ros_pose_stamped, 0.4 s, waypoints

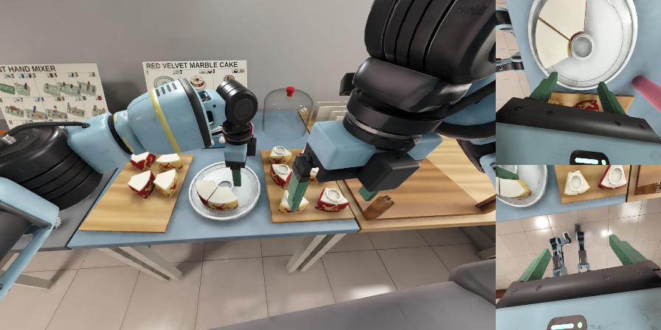R 329 -158 244, 0 0 -100, 0 -100 0, 110. L 532 -36 96, -1 0 -100, 97 -25 0, 75. Base. Camera 210 -12 458, 68 -10 -72, -15 -99 0
right_pose: {position: {x: 0.3289, y: -0.1580, z: 0.2435}, orientation: {x: -1.000, y: 0.000, z: -0.001, w: 0.000}}
right_gripper: {position: 0.1100}
left_pose: {position: {x: 0.5320, y: -0.0357, z: 0.0958}, orientation: {x: -0.792, y: -0.611, z: 0.003, w: 0.001}}
left_gripper: {position: 0.0753}
base: {forward: 0.0000, left: 0.0000, turn_left: 0.000}

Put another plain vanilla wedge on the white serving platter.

right_pose: {position: {x: 0.3296, y: -0.1580, z: 0.2433}, orientation: {x: -1.000, y: 0.000, z: 0.000, w: 0.000}}
left_pose: {position: {x: 0.5325, y: -0.0358, z: 0.0955}, orientation: {x: -0.792, y: -0.611, z: 0.003, w: 0.001}}
base: {forward: 0.0685, left: 0.0268, turn_left: -0.218}
